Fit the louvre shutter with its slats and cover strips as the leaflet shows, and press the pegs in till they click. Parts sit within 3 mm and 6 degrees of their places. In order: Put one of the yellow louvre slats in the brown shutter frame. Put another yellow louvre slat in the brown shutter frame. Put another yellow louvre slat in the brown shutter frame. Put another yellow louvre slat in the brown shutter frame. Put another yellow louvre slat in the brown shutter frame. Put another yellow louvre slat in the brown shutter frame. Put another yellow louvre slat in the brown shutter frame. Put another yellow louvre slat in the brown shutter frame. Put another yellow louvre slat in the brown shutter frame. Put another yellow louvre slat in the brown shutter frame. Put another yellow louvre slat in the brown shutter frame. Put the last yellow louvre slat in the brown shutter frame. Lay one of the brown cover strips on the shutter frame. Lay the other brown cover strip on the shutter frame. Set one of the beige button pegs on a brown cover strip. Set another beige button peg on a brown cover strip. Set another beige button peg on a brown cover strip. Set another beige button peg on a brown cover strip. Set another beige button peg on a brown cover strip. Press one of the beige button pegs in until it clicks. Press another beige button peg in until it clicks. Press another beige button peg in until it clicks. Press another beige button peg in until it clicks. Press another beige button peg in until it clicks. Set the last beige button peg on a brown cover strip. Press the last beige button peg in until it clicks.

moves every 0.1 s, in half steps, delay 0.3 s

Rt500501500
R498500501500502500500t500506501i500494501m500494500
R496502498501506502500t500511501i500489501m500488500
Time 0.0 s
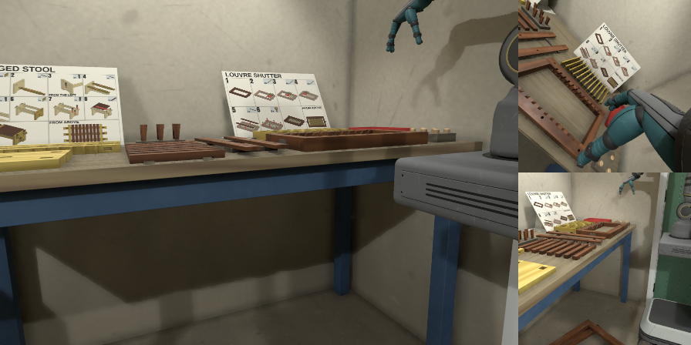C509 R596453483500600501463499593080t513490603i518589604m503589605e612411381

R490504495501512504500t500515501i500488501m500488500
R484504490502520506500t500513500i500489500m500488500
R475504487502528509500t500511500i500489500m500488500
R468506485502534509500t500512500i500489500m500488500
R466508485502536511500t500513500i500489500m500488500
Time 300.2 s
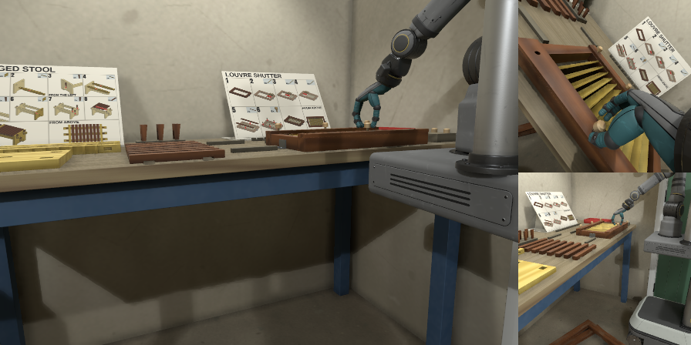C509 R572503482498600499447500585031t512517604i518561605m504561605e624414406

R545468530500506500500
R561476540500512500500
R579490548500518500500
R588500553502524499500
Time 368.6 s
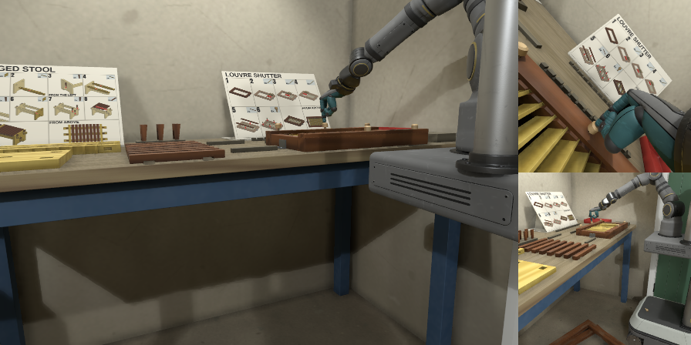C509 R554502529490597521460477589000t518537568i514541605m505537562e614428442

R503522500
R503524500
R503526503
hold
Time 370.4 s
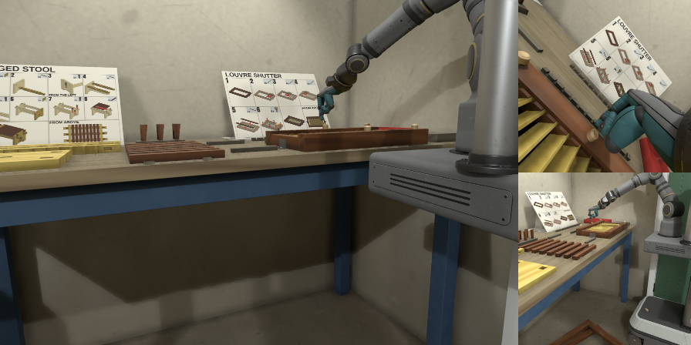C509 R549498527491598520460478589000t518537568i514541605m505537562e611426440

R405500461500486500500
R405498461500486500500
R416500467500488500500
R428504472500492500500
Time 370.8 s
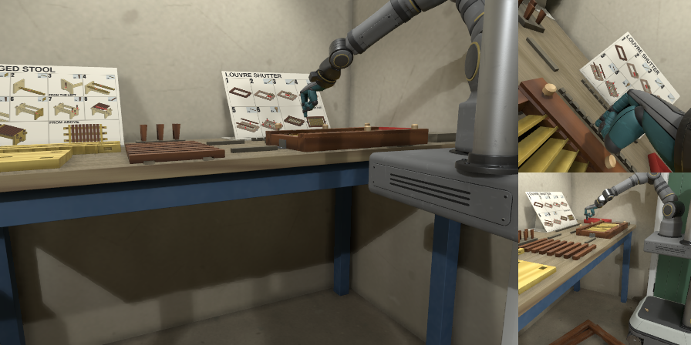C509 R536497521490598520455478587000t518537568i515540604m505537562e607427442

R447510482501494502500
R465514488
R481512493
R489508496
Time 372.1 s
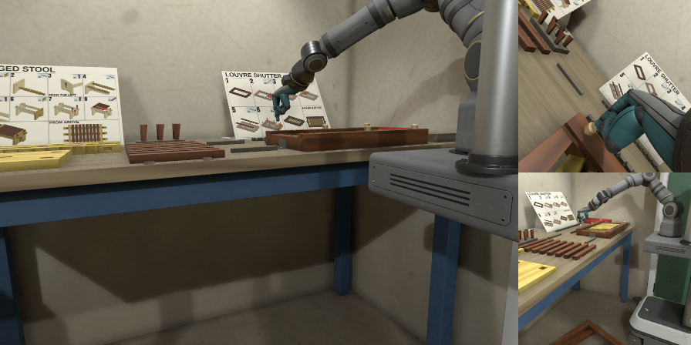C509 R515500513488597519448478583000t518537568i515539604m505537562e598430445

R501508502
R501510502i500501500
R501512502
R501514502
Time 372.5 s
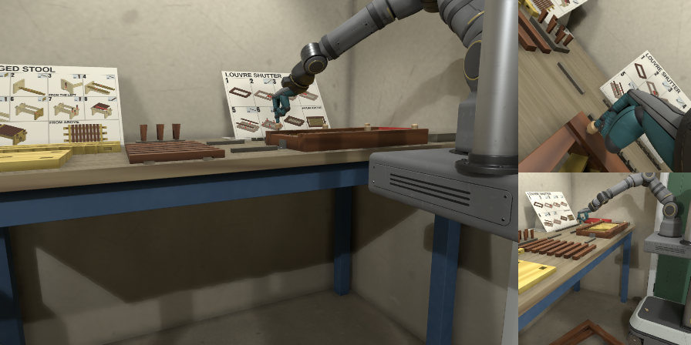C509 R515501513488597519449478583000t518537568i515539604m505537562e597430445

R501516502i500502501
R501518502
R501520502
R501522502
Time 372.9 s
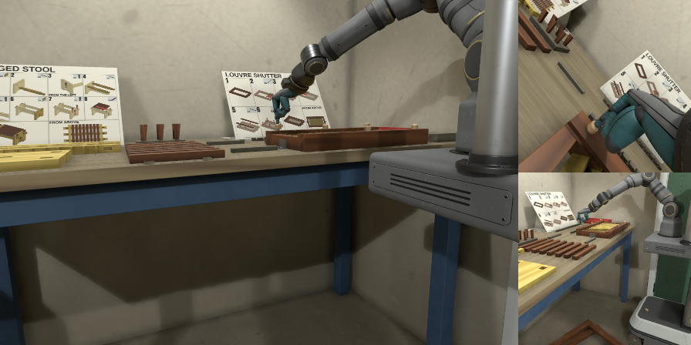C509 R515502513487597519449477583000t518537568i515539604m505537562e597431445

R501524502
R503528500
hold
R501524502i499499500
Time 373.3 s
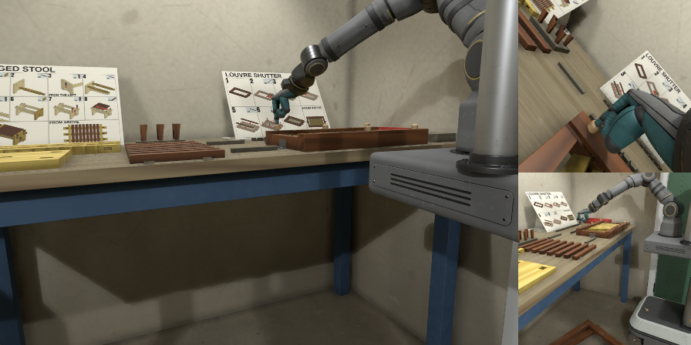C509 R515502513487597519449477583000t518537568i515541605m505537562e597431445

hold
hold
hold
R501518502
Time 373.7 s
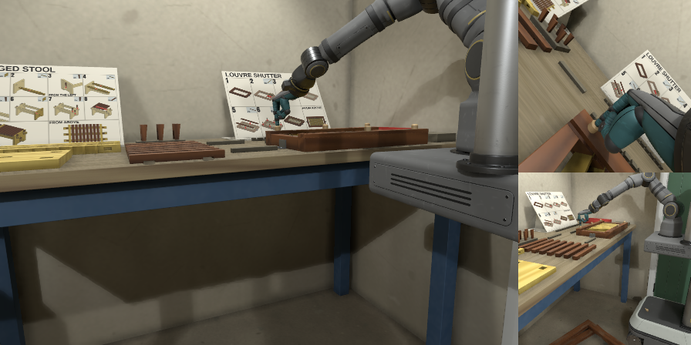C509 R515503513487597520449476583000t518537568i514541605m505537562e596431446

R501512502i500499499
R501502502
R501492502i500498499
R501480502e508498501
R500468500i500499500
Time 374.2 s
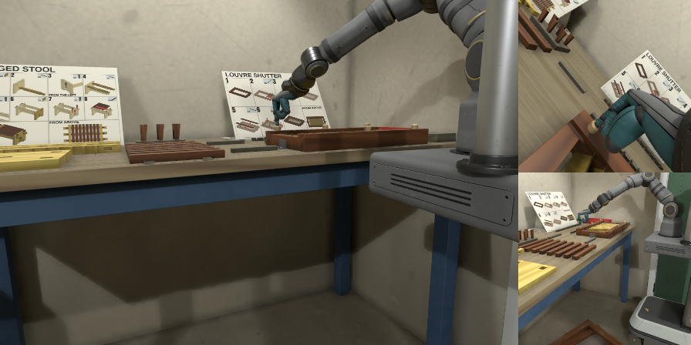C509 R515503513487597519449477583000t518537568i514541605m505537562e597431445

R501462502i500498500
R501464502
R501472502i500501500
R501480502
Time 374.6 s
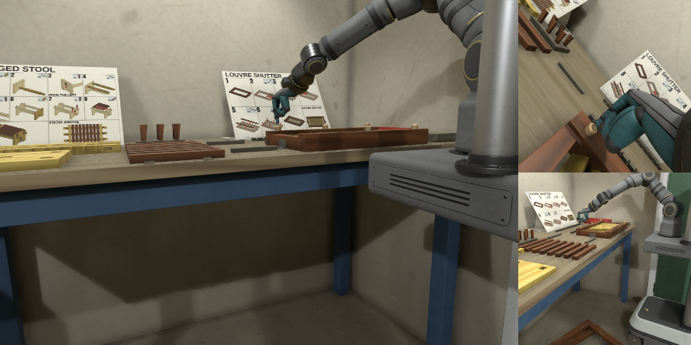C509 R515500513488598519449478583000t518537568i515540604m505537562e598430445

R500488500
hold
hold
hold
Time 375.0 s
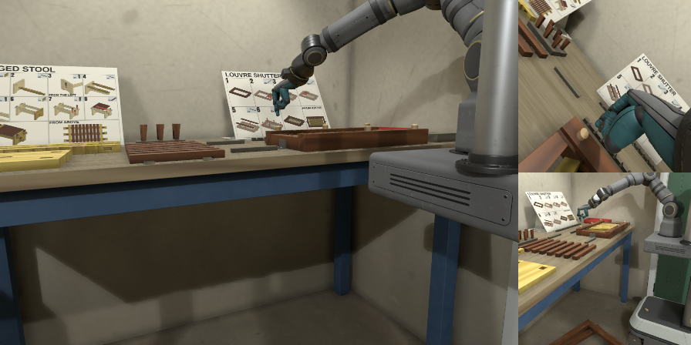C509 R515496513488598519449478583000t518537568i515539604m505537562e599429444

hold
R500494497
R499486493
R493472482
R488460474500498500500
R481450466502496496500
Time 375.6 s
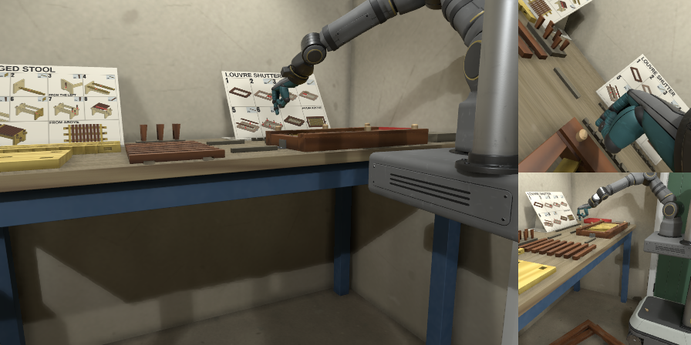C509 R515495513488597519449478583000t518537568i515540604m505537562e599429444

R480448462502494493500
R479456455507486486500
R481468450510478478500
R481482450515470471500
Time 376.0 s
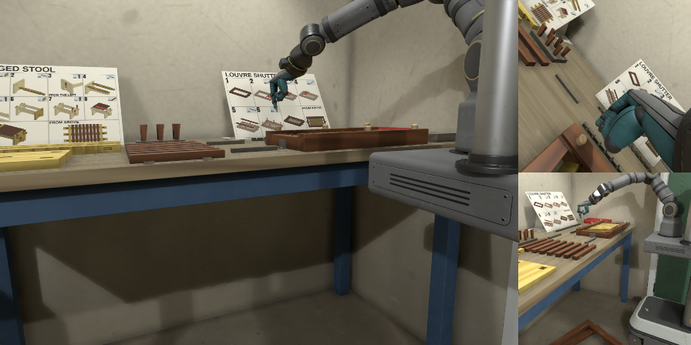C509 R513488508489598519448478582000t518537568i515540604m505537562e599426440

R483492453516468470500
R486498456516468470500
R487498458516468470500e496498495
R487500458515468468500
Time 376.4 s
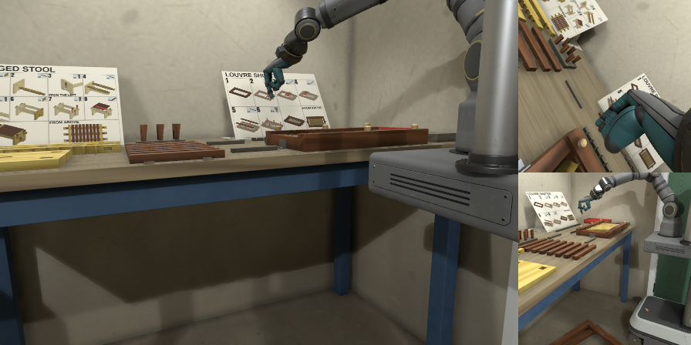C509 R509483500498597525435480573000t518537568i515540604m505537562e597423437

R487498458515468468500
R489498457515468468500
R489498457515468468500
R489500457515468471500
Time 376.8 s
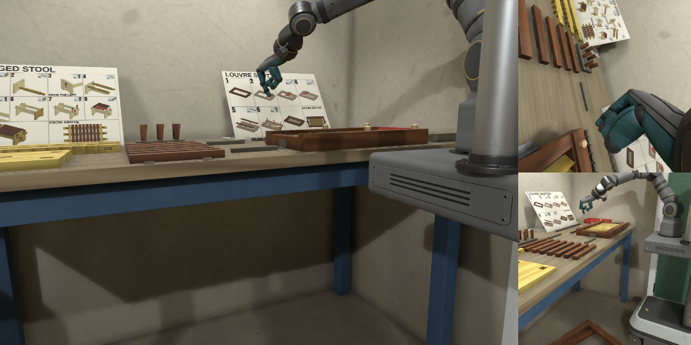C509 R507483493510593535419487558000t518537568i515540604m505537562e596423436

R488502455515468471500
R488500455515466471500
R486500454516466470500
R488500452516466470500
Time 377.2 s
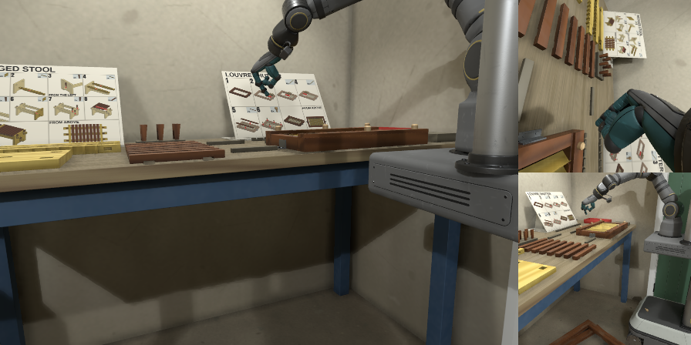C509 R505482486519587546408499540000t518537568i515540604m505537562e594422434

R488502452515466471500
R491504453515466471500
R491504453513466473500
R489504451515466471500e490502501
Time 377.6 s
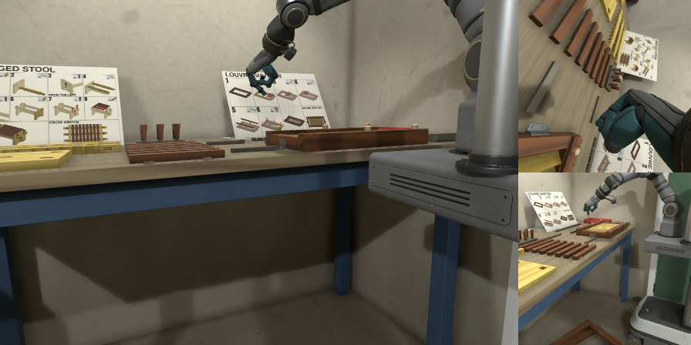C509 R503482479522579557403510524000t518537568i515540604m505537562e593422433

R489502451513466473500
R489502451513464473500
R490502448513464473500
R491502447513464473500
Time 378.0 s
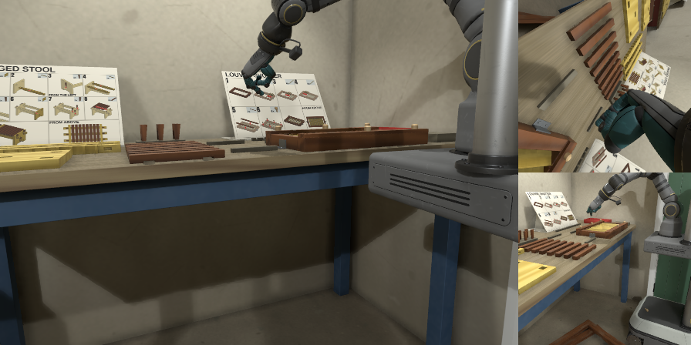C509 R501483471522570568403526505000t518537568i515540604m505537562e591421432

R491504447513464473500
R492502448513464473500
R492502448513464473500
R492504448512464474500
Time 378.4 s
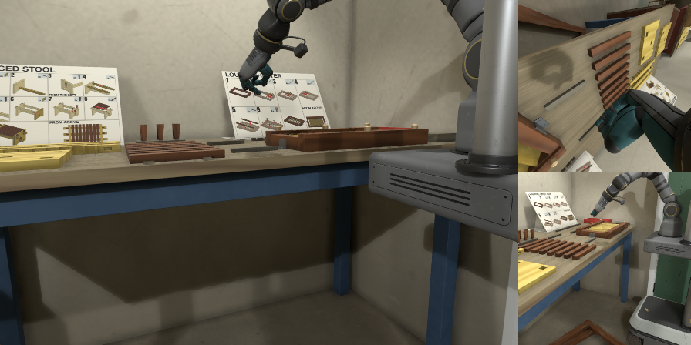C509 R499483462517560578410542488000t518537568i515540604m505537562e589421431

R492504448512464474500
R492504448512462474500
R491504447512462474500
R491504444512462474500e481510503
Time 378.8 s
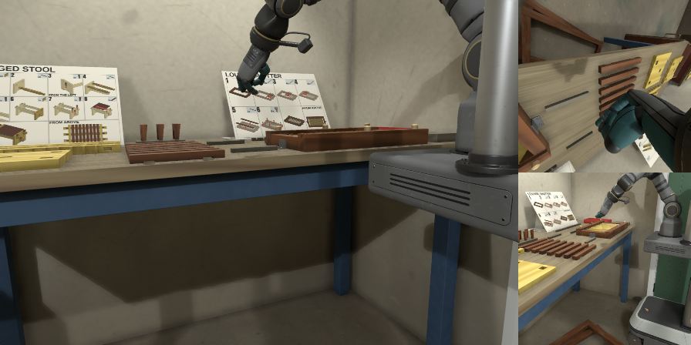C509 R497483452507550586424559472000t518537568i515540604m505537562e586421430

R491502444512464474500
R493502446510462472500
R494502447509462474500
R495504449510462475500
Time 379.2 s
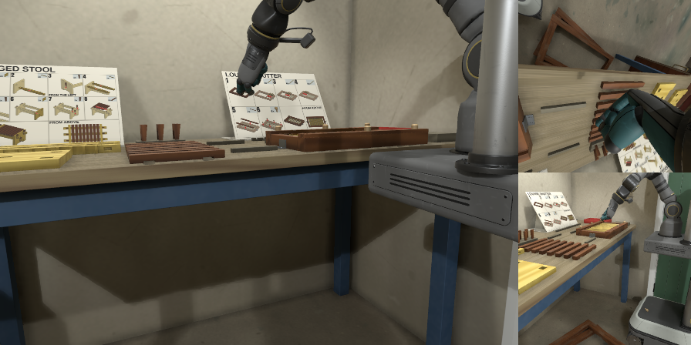C509 R495484444496544590439570463000t518537568i515540604m505537562e584422429

R495504449510464475500
R492504448512464474500
R491504447512462474500
R491504447512462474500
